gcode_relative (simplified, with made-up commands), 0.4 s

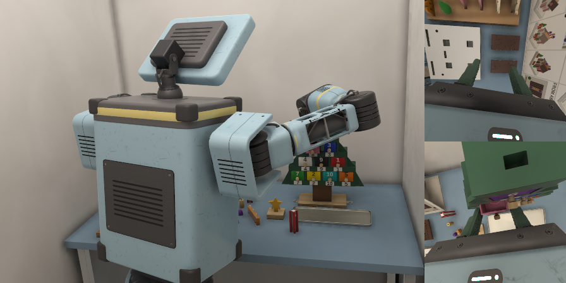R 581 -172 239, 45 15 -88, 33 -94 0, 56. L 346 234 192, -5 31 -95, 99 14 -1, 62. Base. Camera -931 -794 765, 78 55 -28, 56 -83 -8

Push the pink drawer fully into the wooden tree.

T1 G91 G1 X-12.5 Y-3.6 Z-2.2 A1.1 B-3.2 C-1.0 S56.4
